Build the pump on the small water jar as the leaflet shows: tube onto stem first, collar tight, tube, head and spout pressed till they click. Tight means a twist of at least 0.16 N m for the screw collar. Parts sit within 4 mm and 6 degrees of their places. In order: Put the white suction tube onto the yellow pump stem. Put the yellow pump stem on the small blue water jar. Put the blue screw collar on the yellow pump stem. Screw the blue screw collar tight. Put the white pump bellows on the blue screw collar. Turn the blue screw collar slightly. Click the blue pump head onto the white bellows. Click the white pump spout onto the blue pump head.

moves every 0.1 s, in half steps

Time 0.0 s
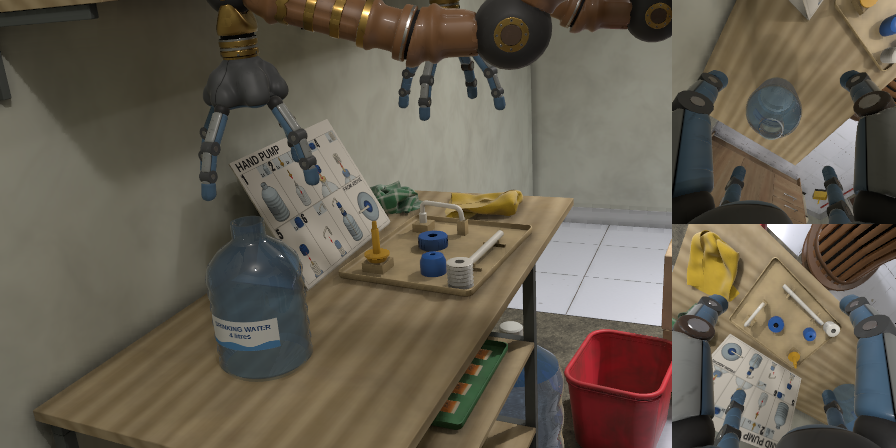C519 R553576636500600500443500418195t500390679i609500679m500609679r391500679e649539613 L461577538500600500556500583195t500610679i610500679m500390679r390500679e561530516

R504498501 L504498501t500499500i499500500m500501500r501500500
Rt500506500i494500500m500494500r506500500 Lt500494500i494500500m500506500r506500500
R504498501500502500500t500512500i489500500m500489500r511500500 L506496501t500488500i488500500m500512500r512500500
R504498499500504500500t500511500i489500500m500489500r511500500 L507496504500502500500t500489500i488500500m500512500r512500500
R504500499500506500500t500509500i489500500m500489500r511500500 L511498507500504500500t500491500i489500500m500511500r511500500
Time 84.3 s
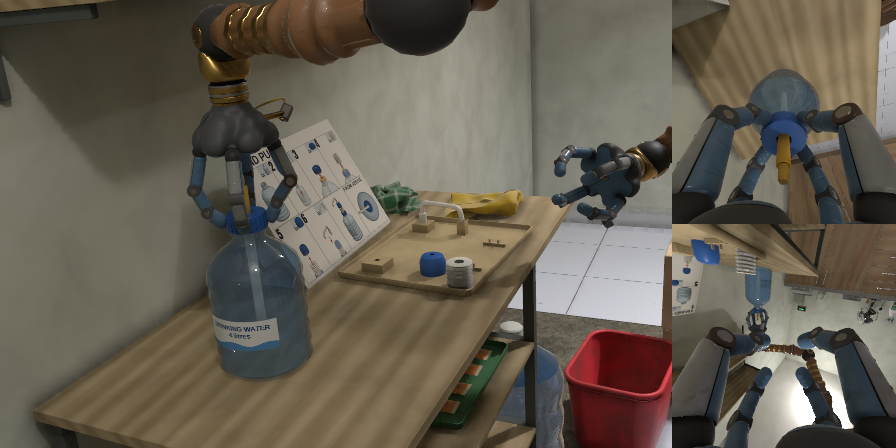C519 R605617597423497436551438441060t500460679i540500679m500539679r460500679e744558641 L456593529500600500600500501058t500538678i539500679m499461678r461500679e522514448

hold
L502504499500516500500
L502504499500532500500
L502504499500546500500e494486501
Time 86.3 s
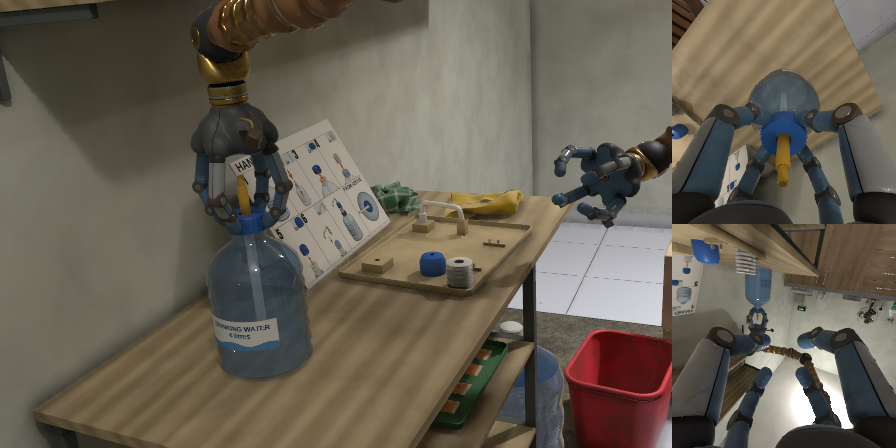C519 R605617597423497436551438441060t500460679i540500679m500539679r460500679e744558641 L456593529500600500459500409058t500538678i539501678m500461678r461500679e517500448

L504504499500558498500
L504506499500562498500e492486506
L504506499500562500500
L504504499500562500500
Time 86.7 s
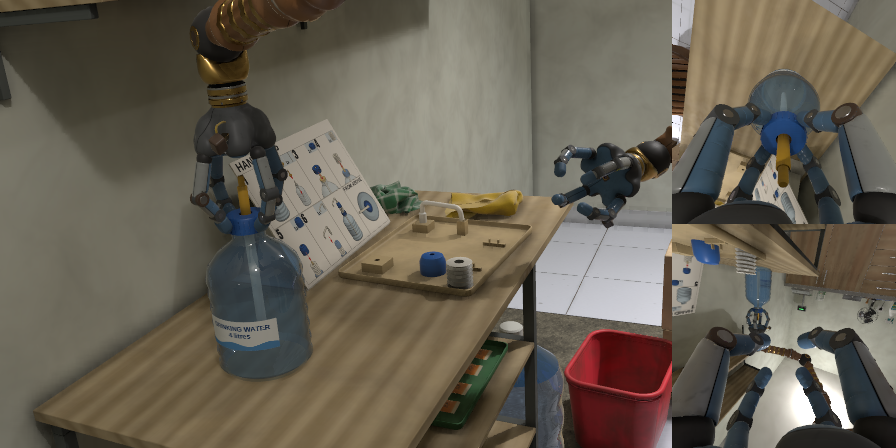C519 R605617597423497436551438441060t500460679i540500679m500539679r460500679e744558641 L456593529500600500422500437058t500538678i539501678m500461678r461500679e517497448

L504504499498562500500
L504504499498562500500
L504504499500564500500e495490505
L504504499500564500500
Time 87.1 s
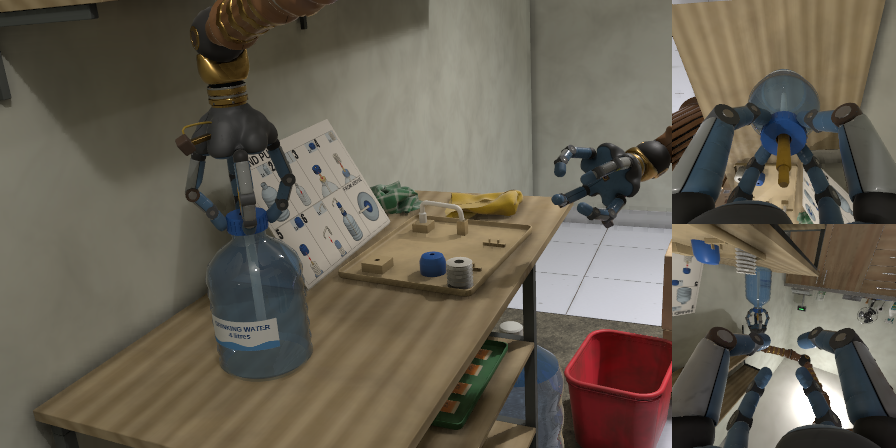C519 R605617597423497436551438441060t500460679i540500679m500539679r460500679e744558641 L456593529500600500403500475058t500538678i539501678m500461678r461500679e516495448

L504504499500562500500
L504504499498562500500
L504504499498562500500e494490509
L504504499500562500500
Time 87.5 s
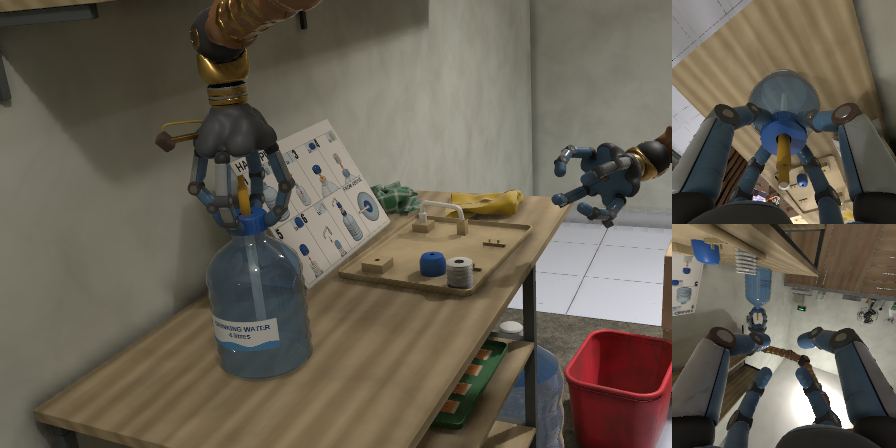C519 R605617597423497436551438441060t500460679i540500679m500539679r460500679e744558641 L456593529500600500403500523058t500538678i539501678m500461678r461500679e515493449

L505504497500558500500
L505502497500536500500
Lt500485493i478500491r521500492
L502504499498502500500
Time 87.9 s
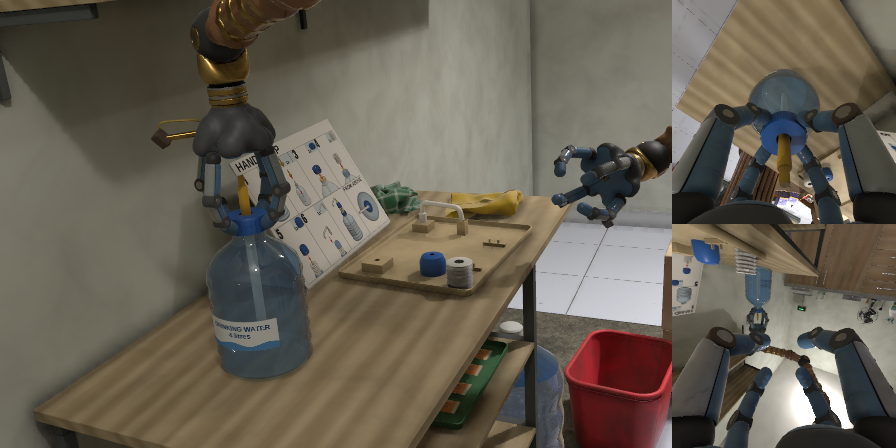C519 R605617597423497436551438441060t500460679i540500679m500539679r460500679e744558641 L456593529500600500413500549058t500538678i539501678m500461678r461500679e515493448

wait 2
Lt500489495i483500494m501516494r516500494
Lt500496498i494500498m500505498r506500498
Lt500501500i501500500m500499500r499500500
Lt500501500i501500500m500499500r499500500
Lt500501500i502500500m500498500r498500500
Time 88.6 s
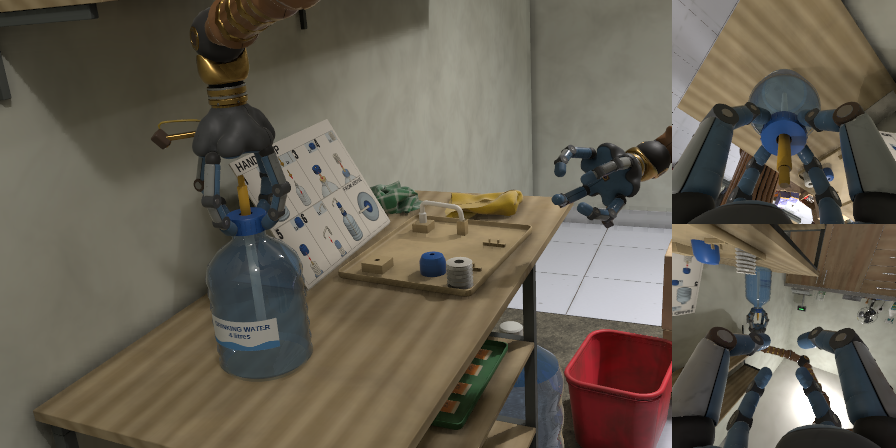C519 R605617597423497436551438441060t500460679i540500679m500539679r460500679e744558641 L456594529500600500413500549061t500540678i540501679m500459678r459500679e515493449

L504502499t500502500i502500500m500498500r498500500
Lt500506500i507500500m500494500r493500500
Lt500510501i508499500m500492501r491500500
Lt500508501r493500500
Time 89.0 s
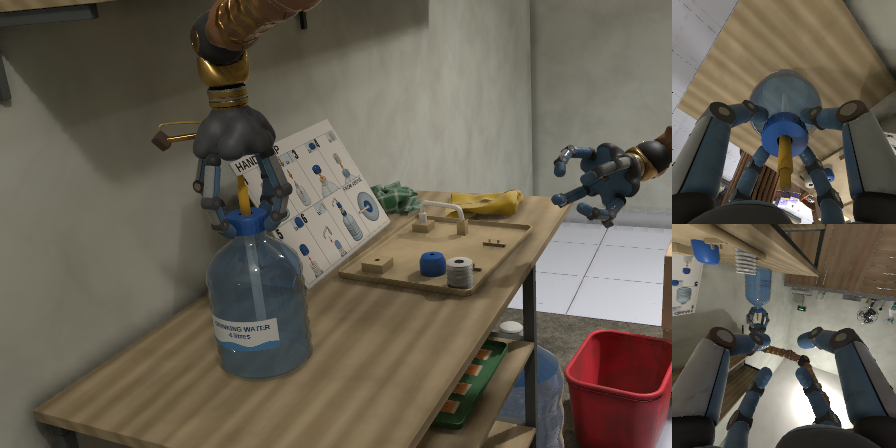C519 R605617597423497436551438441060t500460679i540500679m500539679r460500679e744558641 L456594529500600500413500549072t500546678i546501679m500454678r454500679e515493449

Lt500503501
Li502500500
hold
hold
L502498500500460500500e500500502
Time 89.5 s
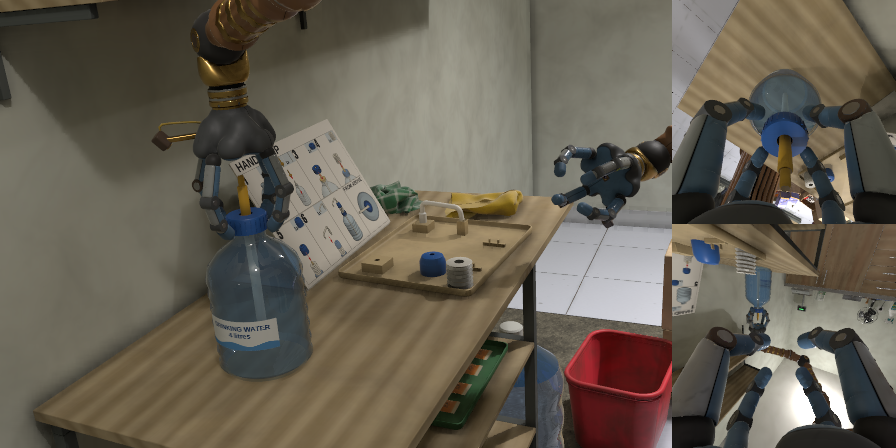C519 R605617597423497436551438441060t500460679i540500679m500539679r460500679e744558641 L456594529500600499413500549079t500549679i550500679m500451679r450500679e515493449

L502498500500418500500
L504498499500406500500
L504498499500408500500t500501500e505512497
L502496500500408502500
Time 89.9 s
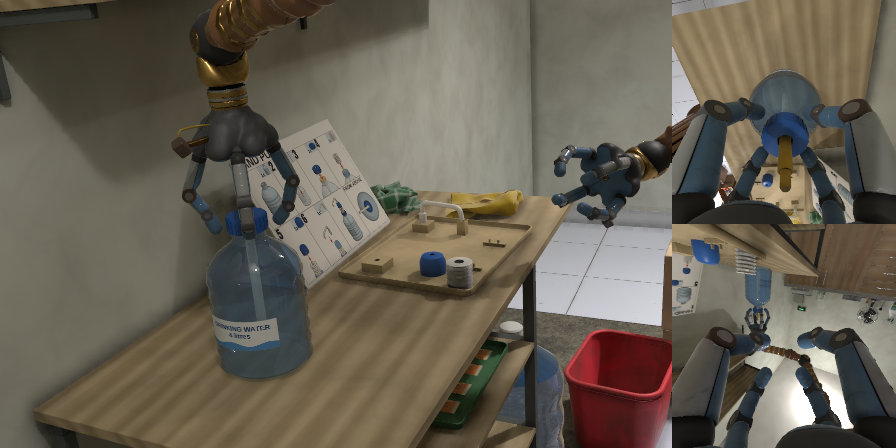C519 R605617597423497436551438441060t500460679i540500679m500539679r460500679e744558641 L456594529500600500403500475079t500550679i550500679m500451679r450500679e516495448

L502496500500406502500
L504498501500406500500e504518501
L502498500500408500500
L502498500500408500500e501514504
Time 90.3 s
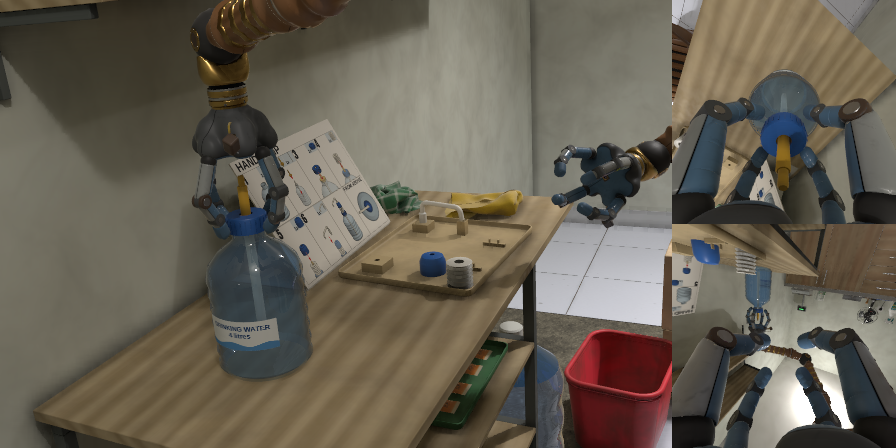C519 R605617597423497436551438441060t500460679i540500679m500539679r460500679e744558641 L456594529500600500445500416080t500550679i550500679m500451679r450500679e517499448

L504498501500406500500
L504496501500406500500e503518503
L504498501500408500500
L502498500500408500500e503518503
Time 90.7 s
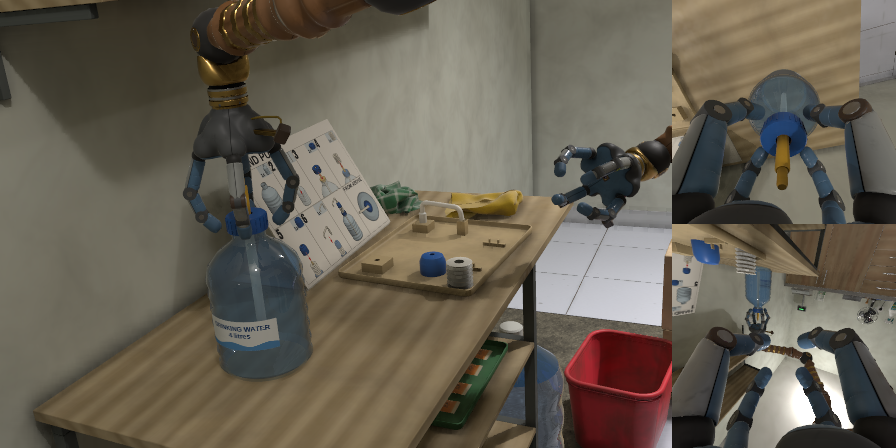C519 R605617597423497436551438441060t500460679i540500679m500539679r460500679e744558641 L456594529500600500515500401080t500550679i550500679m500451679r450500679e518503447

L504498501500406500500
L502498500500406500500
L502500500500408500500e505522505
L502500500500408500500
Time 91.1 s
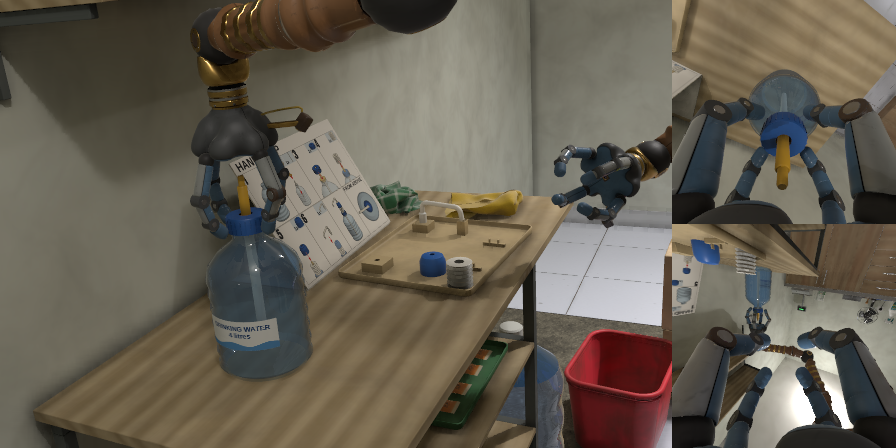C519 R605617597423497436551438441060t500460679i540500679m500539679r460500679e744558641 L456594529500600500572500430080t500550679i550500679m500451679r450500679e520508448

L502498500500406500500e505522505
L504498499500406500500
L504498499500408500500
L504498501500408500500e506524508
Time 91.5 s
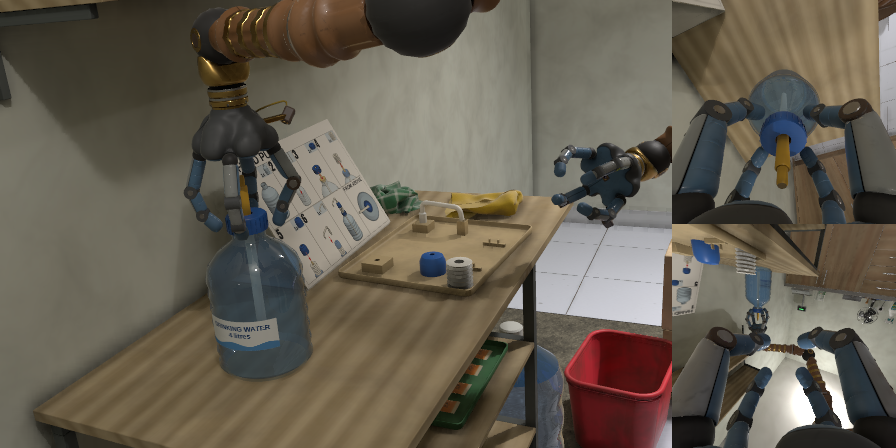C519 R605617597423497436551438441060t500460679i540500679m500539679r460500679e744558641 L456594529500600501600500496080t500550679i550500679m500451679r450500679e522514448

L502498500498408501500
L502496500498408501500
L504498501500406500500e508528510
L502498500500406500500
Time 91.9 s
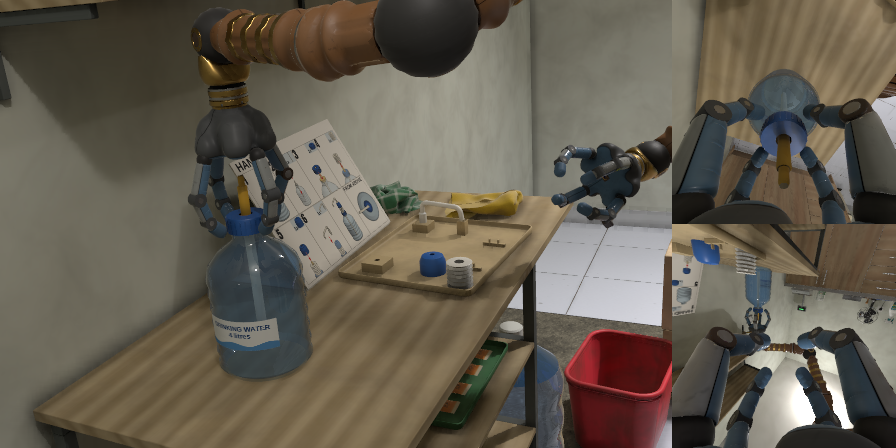C519 R605617597423497436551438441060t500460679i540500679m500539679r460500679e744558641 L456594529500600500571500571080t500550679i550500679m500451679r450500679e524520450

L502498499500408502500e509530513
L504500501500408502500
L502498499500406500500e509530514
L504498501500406500500
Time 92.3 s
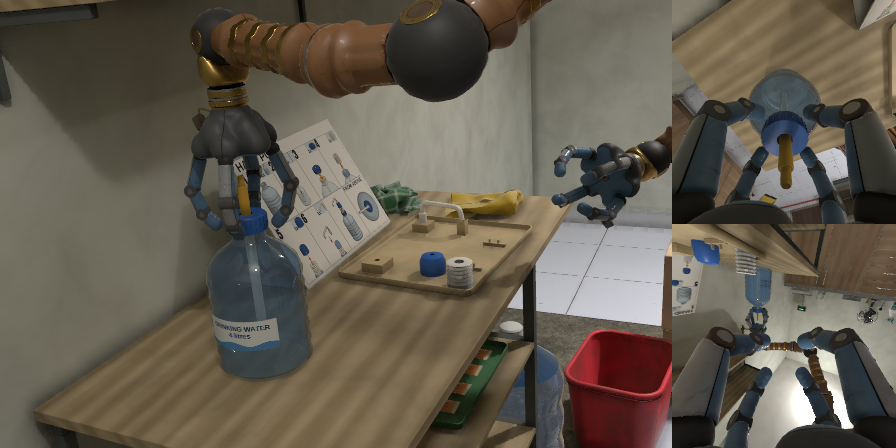C519 R605617597423497436551438441060t500460679i540500679m500539679r460500679e744558641 L456594529500600500514500599080t500550679i550500679m500451679r450500679e527527452

L504498501500414502500e508528516
L504498501500448502500
hold
hold
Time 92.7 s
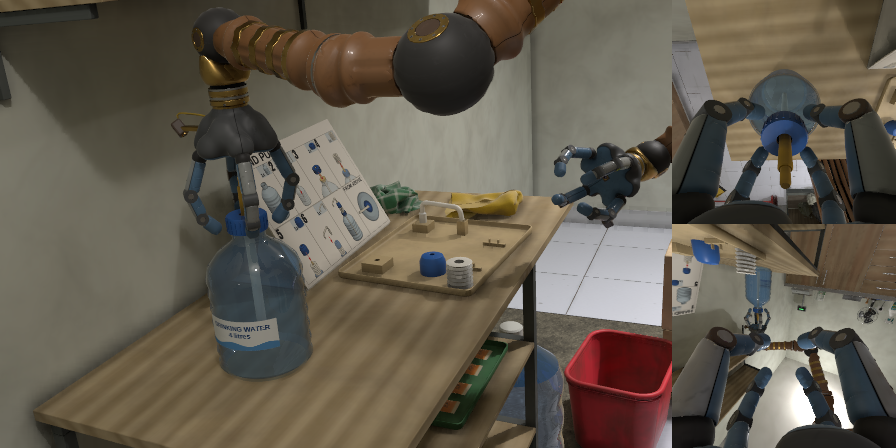C519 R605617597423497436551438441060t500460679i540500679m500539679r460500679e744558641 L456594529500600500473500596080t500550679i550500679m500451679r450500679e528532454

hold
Lt500495500i495500500m500506500r506500500
hold
Lt500495500i495500500
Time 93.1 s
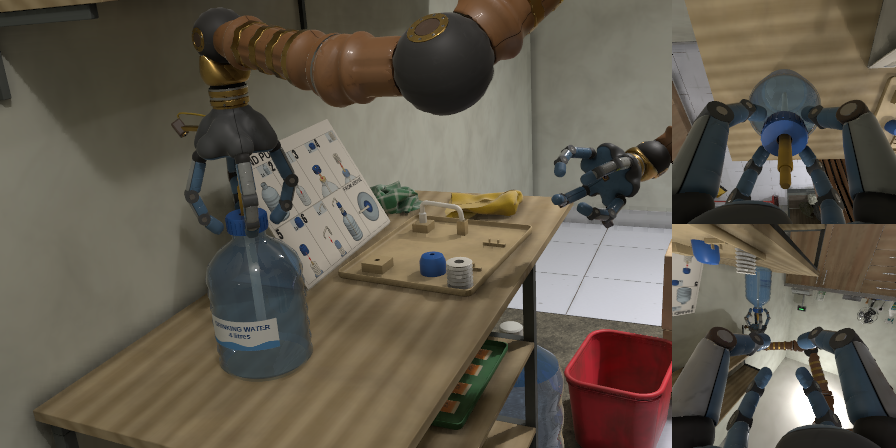C519 R605617597423497436551438441060t500460679i540500679m500539679r460500679e744558641 L456594529500600500473500596073t500547679i547500679m500454679r454500679e528531454

Lt500495500i495500500m500506500r506500500
Lt500495500i495500500m500506500r506500500
Lt500495500i495500500m500506500r506500500
Lt500499500i495500500m500506500r506500500
Lt500496499i496500499m500505498r505500498
Lt500490496i488500495m500514494r513500494
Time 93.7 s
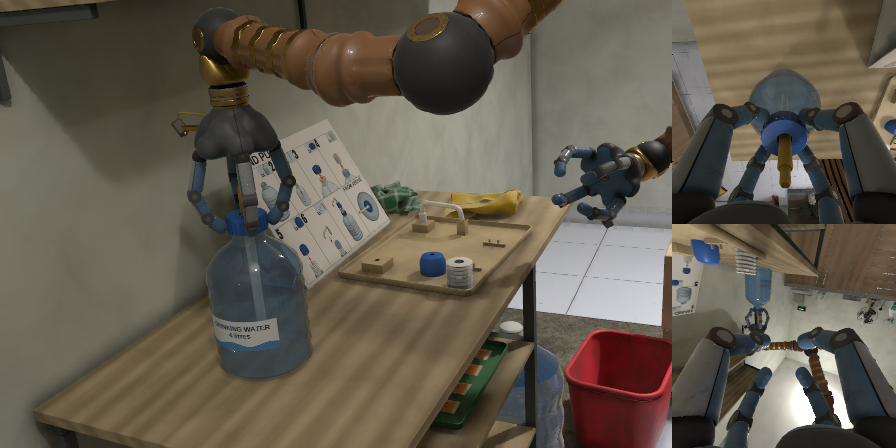C519 R605617597423497436551438441060t500460679i540500679m500539679r460500679e744558641 L456594529500600500473500596062t500542680i541500679m500460680r460500680e528531454

Lt500484493i480500491m500521490r521500490
Lt500483493i478500490m500523489r523500490
Lm500523490
Li479500491
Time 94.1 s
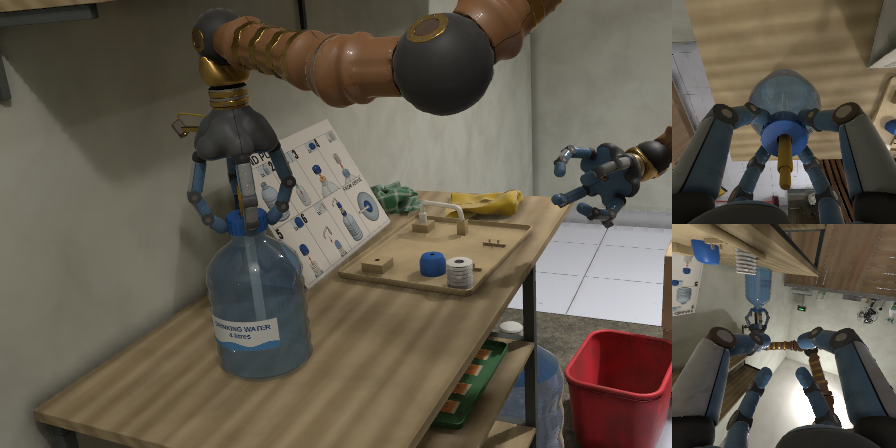C519 R605617597423497436551438441060t500460679i540500679m500539679r460500679e744558641 L456594529500600500473500596059t500540679i540500678m500461679r461500679e528532454

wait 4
L502496500
hold
hold
L502498500500514500500
L502502500500532500500
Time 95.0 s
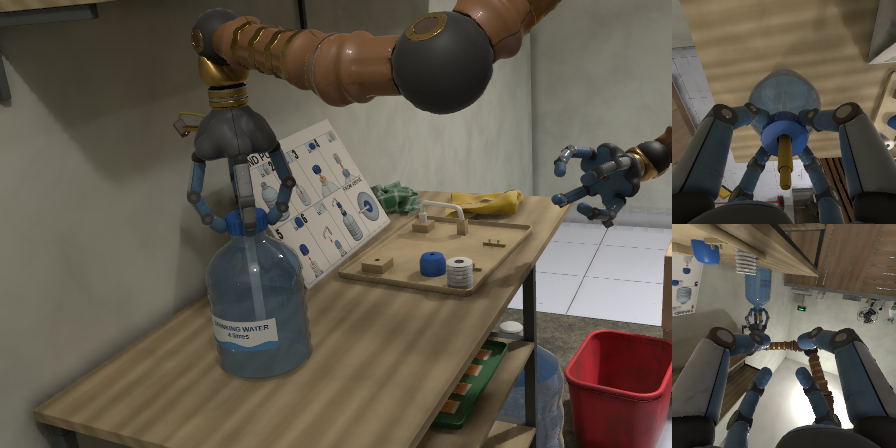C519 R605617597423497436551438441060t500460679i540500679m500539679r460500679e744558641 L456594529500600500481500598059t500540679i540500678m499461679r461500679e528531454

L502502500500546500500
L502500500500554500500e489476493
L504500501500558500500
L504500499500560500500
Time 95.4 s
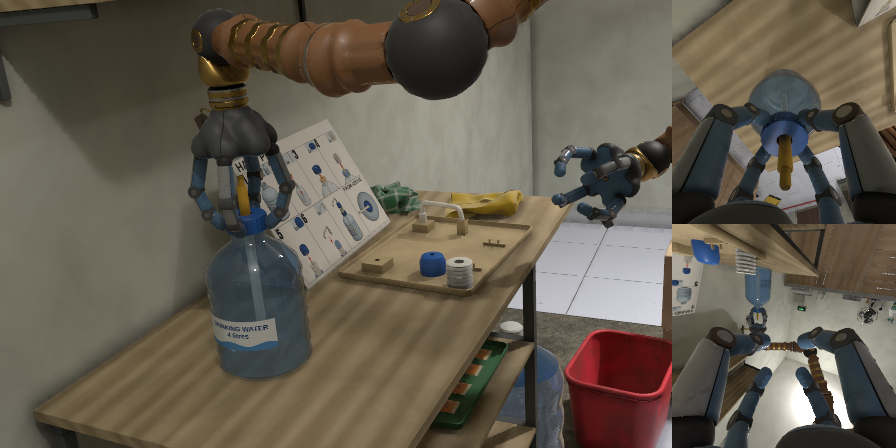C519 R605617597423497436551438441060t500460679i540500679m500539679r460500679e744558641 L456594529500600500518500598059t500540679i540500678m499461679r461500679e526527452

L504500499500558500500e491480494
L504500499500558500500
L504500499500558500500
L504500501500558500500e491478496
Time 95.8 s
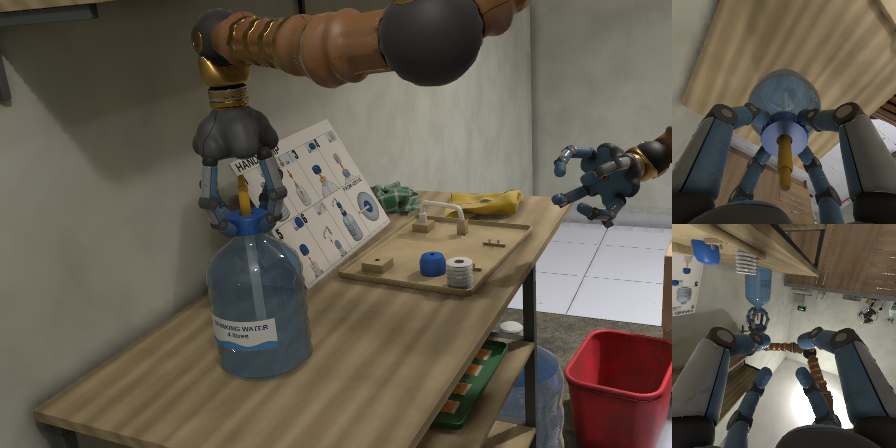C519 R605617597423497436551438441060t500460679i540500679m500539679r460500679e744558641 L456594529500600500564500577059t500540679i540500678m499461679r461501679e525523451

L502500500500558500500i479502492m502522491r522499491
L502500499500558500500
L502500499500558500500
L502500499500558500500e490478498
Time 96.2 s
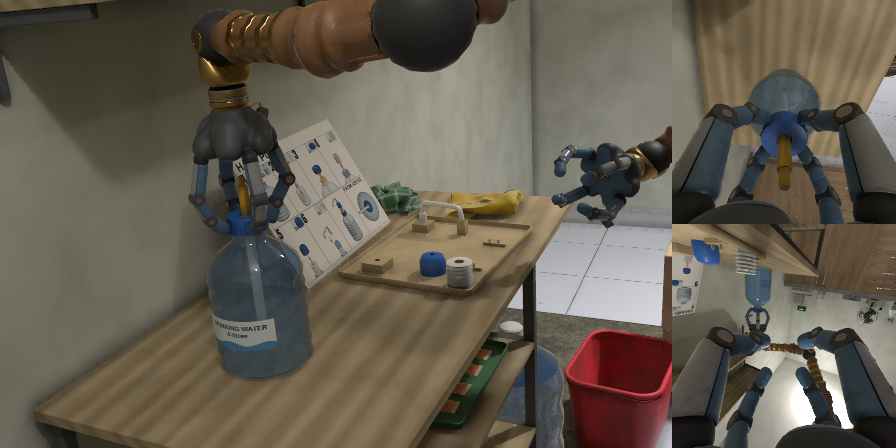C519 R605617597423497436551438441060t500460679i540500679m500539679r460500679e744558641 L456594529500600500591500540059t500540679i540500678m500461679r461500679e523519449

L502500499500558500500
L502500499500556500500
L502500499500548500500
L502502500500542500500e494486501
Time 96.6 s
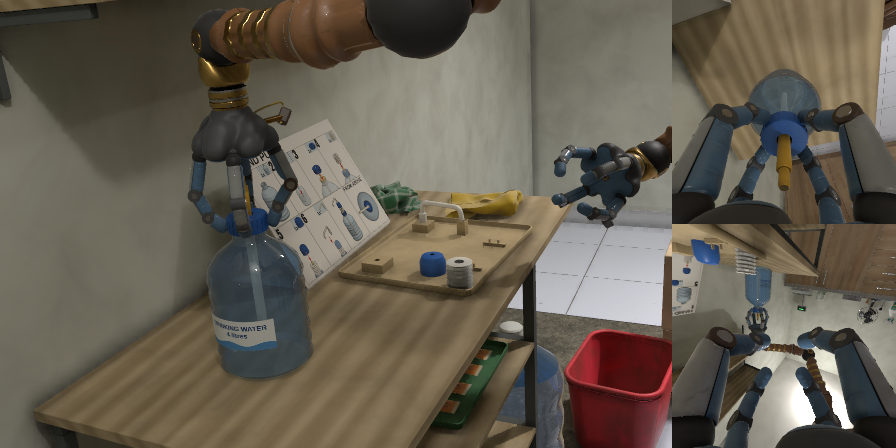C519 R605617597423497436551438441060t500460679i540500679m500539679r460500679e744558641 L456594529500600500600500501059t500540679i540500678m500461679r461500678e522515449

L502502500500546500500
L502502499500552500500
L502500499500556500500i479501491m500522490e494484501
L502500499500558500500
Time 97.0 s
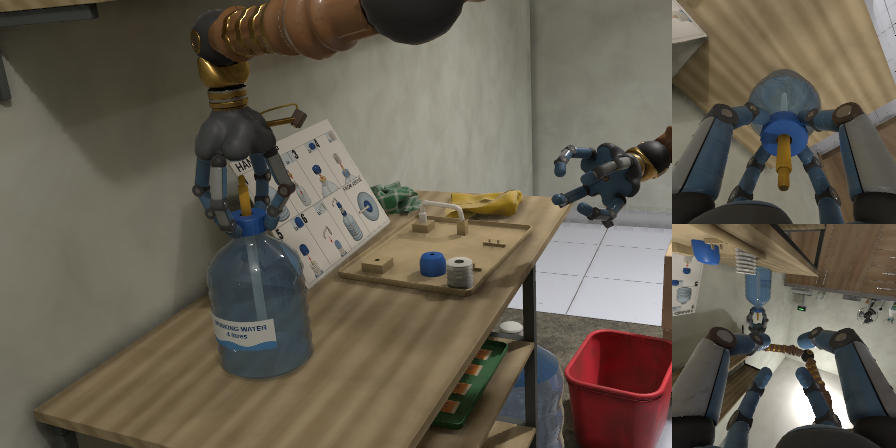C519 R605617597423497436551438441060t500460679i540500679m500539679r460500679e744558641 L456595529500600500592500460059t500540679i540500678m500462679r461500678e521511448

L502500499500558502500
L502500499500558502500e494484501
L502500499500558500500
L502500500500558500500
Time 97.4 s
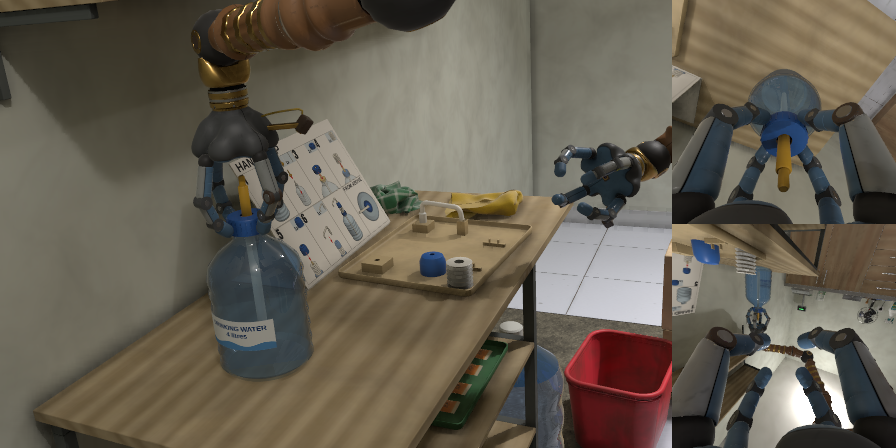C519 R605617597423497436551438441060t500460679i540500679m500539679r460500679e744558641 L456595529500600500565500424059t500540679i540500678m500461679r461500679e520508448

L502500499500558500500e493486502
L502500499500558500500
L502500499500558500500
L500500500500558500500e495488503
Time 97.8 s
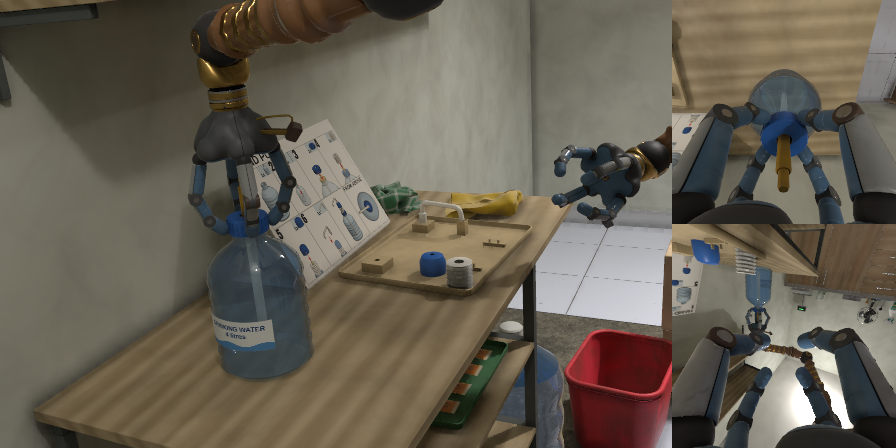C519 R605617597423497436551438441060t500460679i540500679m500539679r460500679e744558641 L456595529500600500524500403059t500540679i540500678m500462678r461500678e519505448

L500500500500558500500
L502500500502554500500
L502500500502534500500e498492500
hold
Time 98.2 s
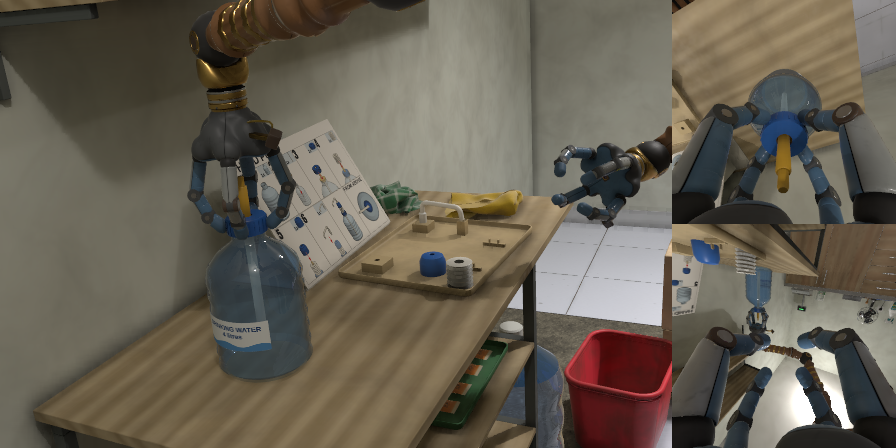C519 R605617597423497436551438441060t500460679i540500679m500539679r460500679e744558641 L456595529500600500492500400059t500540679i540500678m500462679r461500678e518502448

hold
Lt500481492i475501489m500526488r526499488
Lt500475488i466501483m500535482r535499482
Lt500474488i465501482m500536481r536499481
hold
L503498503t500474488i465501482m500537481
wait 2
L504500501
L504502501
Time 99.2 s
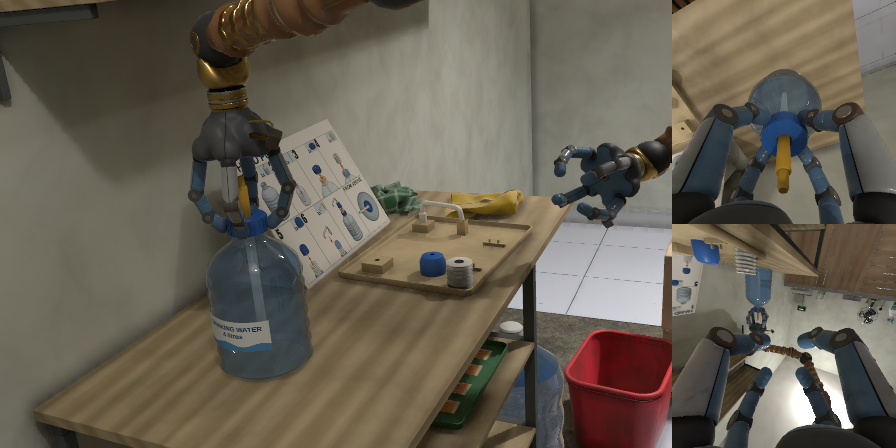C519 R605617597423497436551438441060t500460679i540500679m500539679r460500679e744558641 L456595529500600500492500400058t500540678i539500678m500462678r461500678e518502448

L502504500
hold
L502504500500506500500
L502504500500512500500
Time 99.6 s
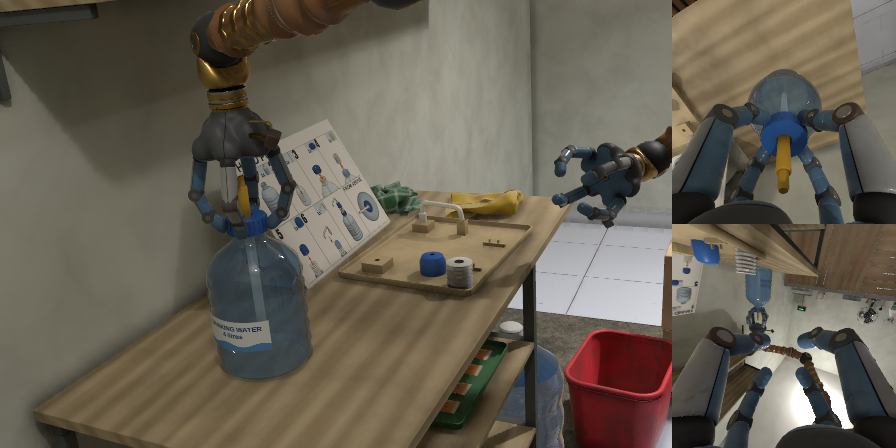C519 R605617597423497436551438441060t500460679i540500679m500539679r460500679e744558641 L456595529500600500490500400058t500540678i539500678m500462678r461500678e518502448

L502504500500512500500
L504504501500512500500
L504504501500512500500
L502504500500510500500
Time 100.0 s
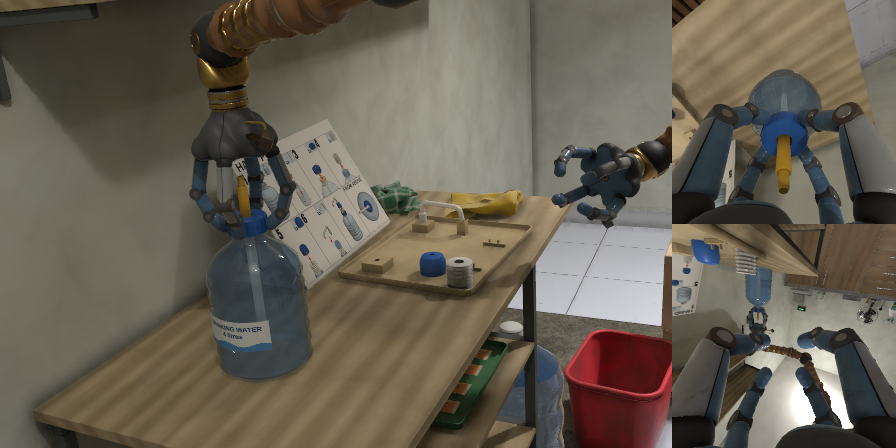C519 R605617597423497436551438441060t500460679i540500679m500539679r460500679e744558641 L456595529500600500480500402058t500540678i539500678m499462678r461500678e517502448

hold
hold
L502504500502508500500
L502504500502516500500
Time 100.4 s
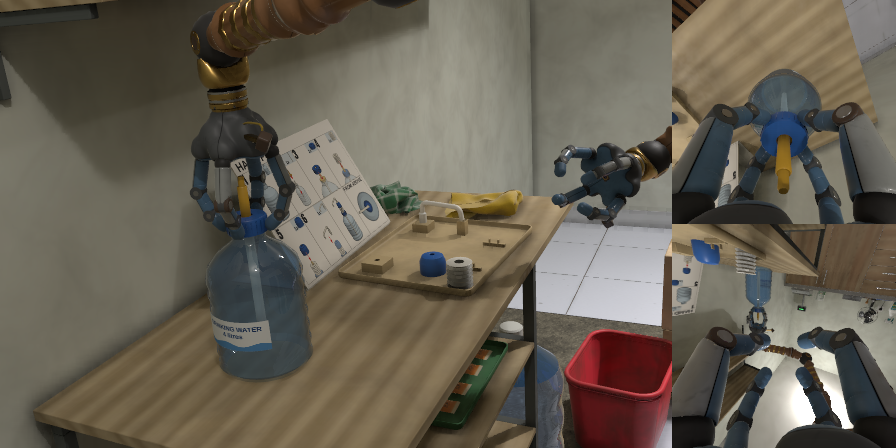C519 R605617597423497436551438441060t500460679i540500679m500539679r460500679e744558641 L456595529500600500475500403058t500540678i539500678m500462678r461500678e518502448

L502504500500518500500
L502504500500518500500
L502504500500516500500
L502504500500514500500
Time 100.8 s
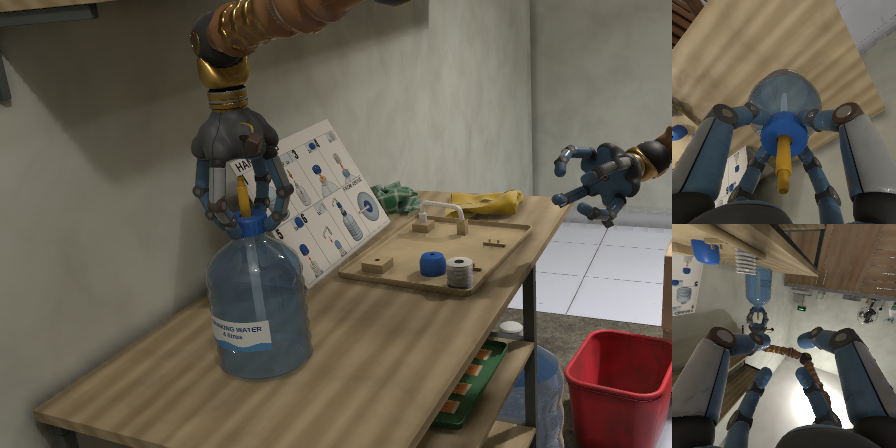C519 R605617597423497436551438441060t500460679i540500679m500539679r460500679e744558641 L456595529500600500464500407058t500540678i539500678m500462678r461500678e517501448

Le497496503
hold
hold
L502504500500508500500
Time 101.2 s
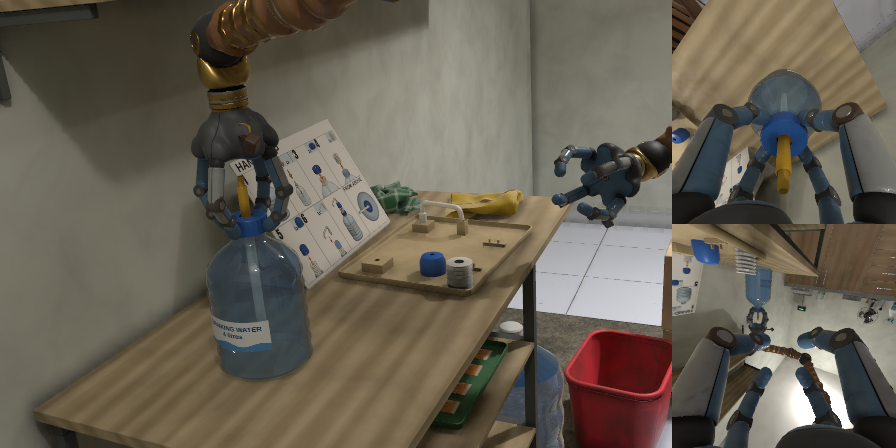C519 R605617597423497436551438441060t500460679i540500679m500539679r460500679e744558641 L456595529500600500460500408058t500540678i539500678m500462678r461500678e517500448

L502504500500516500500
L502504500500518500500
L502504500502518500500
L502504500502516500500
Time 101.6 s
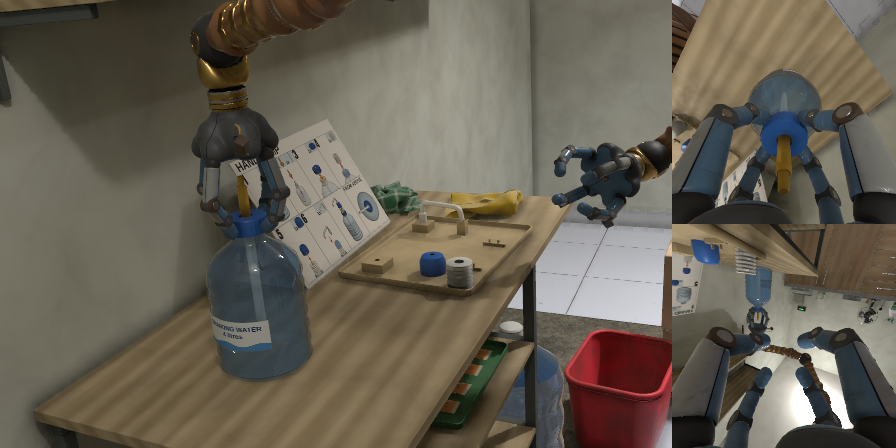C519 R605617597423497436551438441060t500460679i540500679m500539679r460500679e744558641 L456595529500600500448500415058t500540678i539500678m500462678r461500678e517500448

L502504500500514500500
hold
L502504500
hold
hold
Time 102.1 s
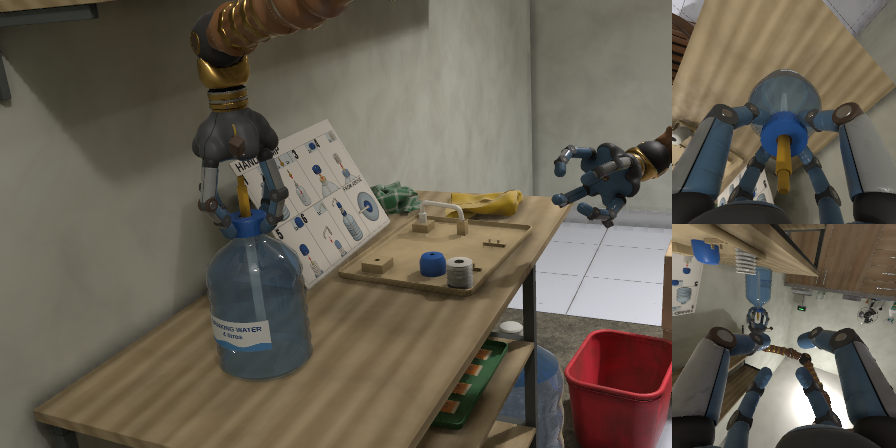C519 R605617597423497436551438441060t500460679i540500679m500539679r460500679e744558641 L456595529500600500444500417058t500540678i539500678m500462678r461500678e517500448

L502504500500508500500
L502504500500516500500
L502504500500518500500
L502504500500518500500
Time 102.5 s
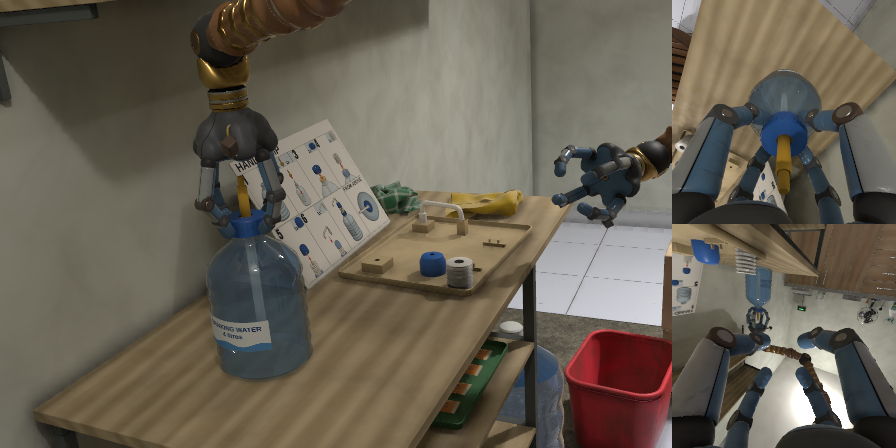C519 R605617597423497436551438441060t500460679i540500679m500539679r460500679e744558641 L456595529500600500435500424058t500540678i539500678m500462678r461500678e517499448

L502504500502516500500e497496503
L502504500502512500500
L502504500500508500500
L502504500
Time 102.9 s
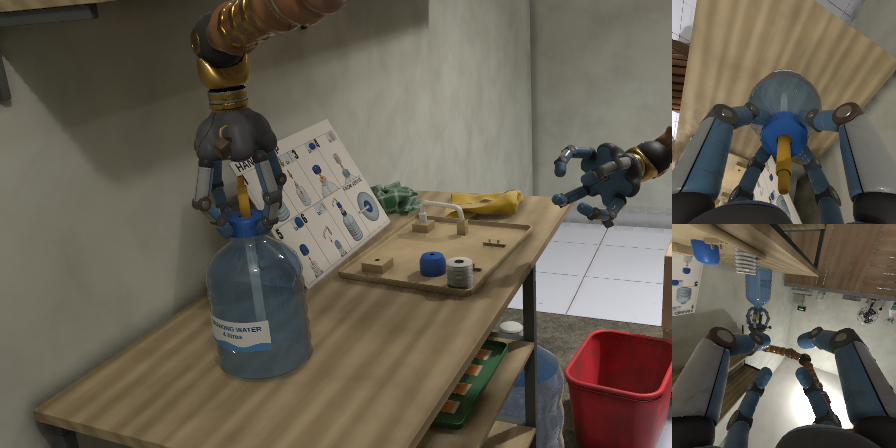C519 R605617597423497436551438441060t500460679i540500679m500539679r460500679e744558641 L456595529500600500429500430058t500540678i539500678m500462678r461500678e516498448

hold
hold
L502504500500508500500
L502504500500516500500
L502504500500518500500
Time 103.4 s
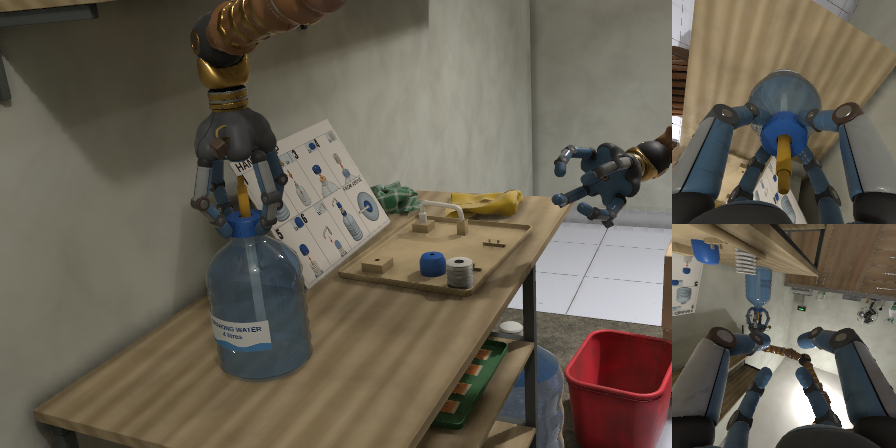C519 R605617597423497436551438441060t500460679i540500679m500539679r460500679e744558641 L456595529500600500425500434058t500540678i539500678m500462678r461500678e516498449

L502504500500516500500
L502504500500516500500
L502504500502514500500
hold
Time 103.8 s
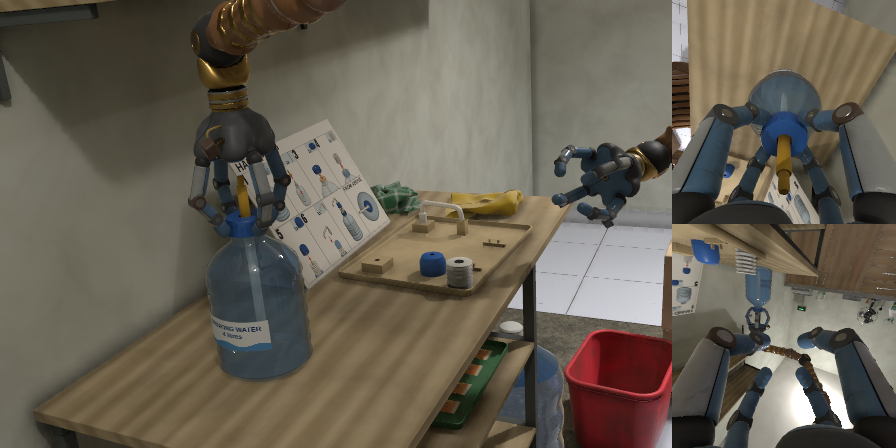C519 R605617597423497436551438441060t500460679i540500679m500539679r460500679e744558641 L456595529500600500417500444058t500540678i539500678m500462678r461500678e516498448

L502504500500502500500
hold
hold
hold
